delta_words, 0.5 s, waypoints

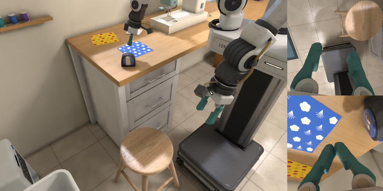R -75 427 909, -27 96 0, -4 -1 -100, 0. L 184 409 388, -25 97 -7, -26 0 96, 43. Camera 1332, -1 66 75, 100 1 0

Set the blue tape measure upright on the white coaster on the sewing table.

R right 17 up 19 near 59 ccw 4 open 40 L near 1
